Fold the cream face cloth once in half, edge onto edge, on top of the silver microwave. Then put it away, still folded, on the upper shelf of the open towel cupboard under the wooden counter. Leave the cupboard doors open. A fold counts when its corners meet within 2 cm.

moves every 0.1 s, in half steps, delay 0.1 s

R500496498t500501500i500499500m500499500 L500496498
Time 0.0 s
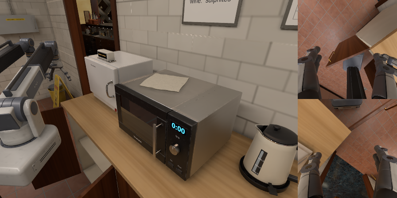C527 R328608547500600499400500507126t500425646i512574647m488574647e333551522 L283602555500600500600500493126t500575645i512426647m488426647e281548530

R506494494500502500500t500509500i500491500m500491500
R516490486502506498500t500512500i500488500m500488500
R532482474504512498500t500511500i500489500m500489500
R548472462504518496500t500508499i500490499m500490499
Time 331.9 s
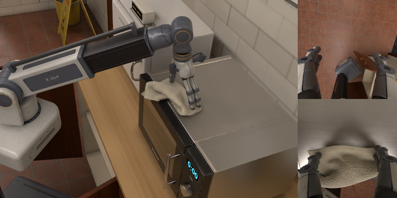C542 R533698477511599505547499411126t500425645i512574647m488575646e503646475 L243693650491598518589500545126t500574645i512427647m488427646e258643619

R472504487500504500500
R472504487497504499500m500497502
R474504488
R480506490498502501500t500503501
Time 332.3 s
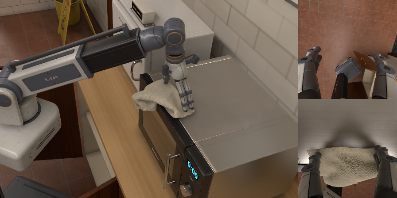C542 R528698475512599505544499410126t500424646i512574647m488575647e497647473 L243693650491598518589500545126t500574645i512427647m488427646e258643619

R487506492498502501500m500497501
hold
R497506497
hold
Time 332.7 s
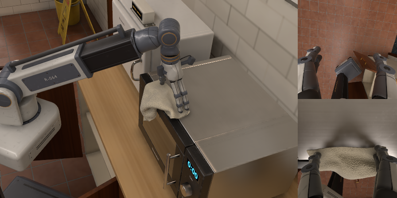C542 R525698474512599504543499410126t500424645i512574647m488574647e495647473 L243693650491598518589500545126t500574645i512427647m488427646e258643619

Rt500504501
hold
Rm500497500
hold
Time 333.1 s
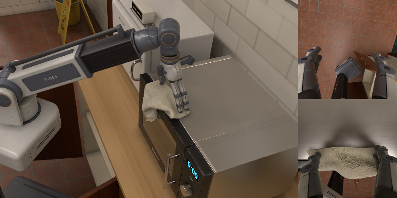C542 R525698474512599504543499410126t500424645i512574647m488574647e495647473 L243693650491598518589500545126t500574645i512427647m488427646e258643619

hold
hold
Rt500504502
hold
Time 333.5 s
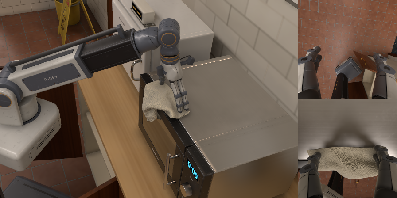C542 R525698474512599504543499410126t500424645i512574647m488574646e495647473 L243693650491598518589500545126t500574645i512427647m488427646e258643619

hold
hold
Rm500498502
hold
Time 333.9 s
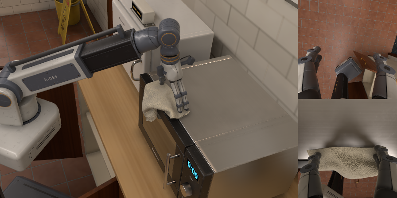C542 R525698474511599504543499410126t500424645i512574647m488574646e495647473 L243693650491598518589500545126t500574645i512427647m488427646e258643619

hold
Rt500504502
hold
hold
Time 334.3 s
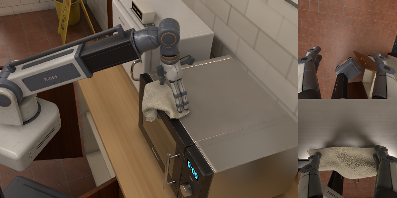C542 R525698474512599504543499410126t500425646i512574647m488574647e495647473 L243693650491598518589500545126t500574645i512427647m488427646e258643619

Rm500498500
hold
R499506496498504501500t500504501
R494506496499506503500
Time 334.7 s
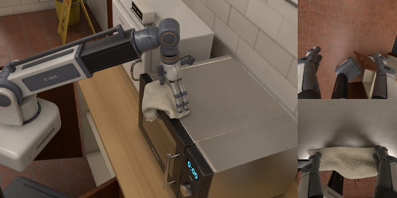C542 R525698474511599504542499409126t500425646i512574647m488573647e495647473 L243693650491598518589500545126t500574645i512427647m488427646e258643619

R490506495497510503500
R487504492498514505500
R487504492496516506500m500498501
R488504491496516506500
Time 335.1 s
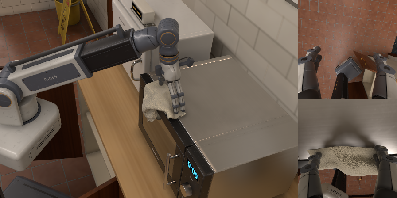C542 R523698473508600502534499406126t500426646i512574647m488574646e495647473 L243693650491598518589500545126t500574645i512427647m488427646e258643619

R490504495498512505500m500499501
R492504496499508503500
R497504497
Rt500502501
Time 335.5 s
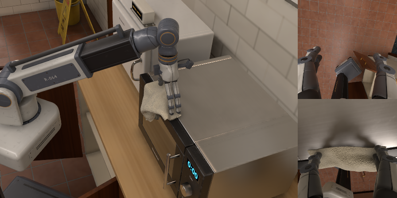C542 R521698472506600502528500404126t500426646i512574647m488573647e495647472 L243692650491598518589500545126t500574645i512427647m488427646e258643619

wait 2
R502504499497498499500
R504504501497494499500t500502501m500500499
R510504503499490498500
R515504505499486496500m500501500
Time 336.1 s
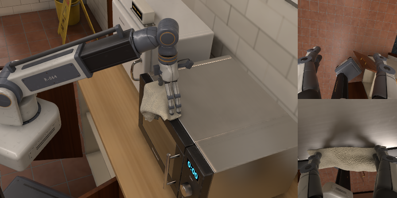C542 R522698472507600502530500405126t500425646i512574647m488573647e495647472 L243693650491598518589500545126t500574645i512427647m488427646e258643619

R519504506499484496500m500501500
R522504509499482496500
R529504511501486496500
R532504512501490496500
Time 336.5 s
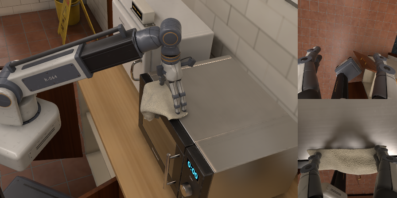C542 R525698474509600503541499409126t500425645i512574647m488575646e498647473 L243693650491598518589500545126t500574645i512427647m488427646e258643619

R534504513
R536504513499498496500t500503501m500498501
R539504514
R539504514
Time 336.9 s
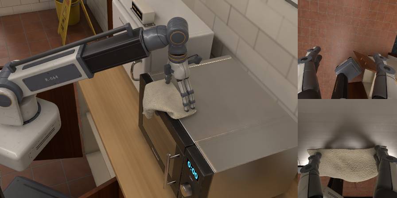C542 R532698476510599504543499410126t500425645i512574647m488575646e504646475 L243693650491598518589500545126t500574645i512427647m488427646e258643619

R539504516499500496500m500498501
R539504516
R539504514t500503502m500498501
R539504514501500497500t500504502
